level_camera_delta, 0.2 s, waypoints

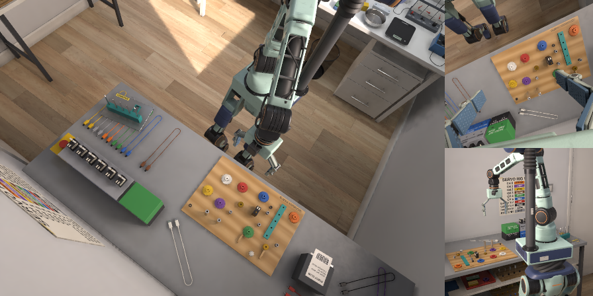R 199 848 335, 0 100 0, 72 0 -70, 138. Base. Camera 1173, 10 91 40, 99 -11 0

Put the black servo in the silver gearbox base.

R500500500500500500500 B506496549
